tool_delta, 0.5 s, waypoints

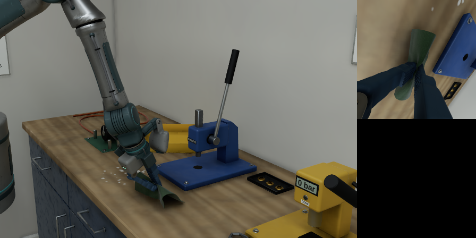R -64 519 1110, 33 90 29, 68 -44 59, 3. Camera 1439, 0 27 96, 100 0 0

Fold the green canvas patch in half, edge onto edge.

R514513484492516472497
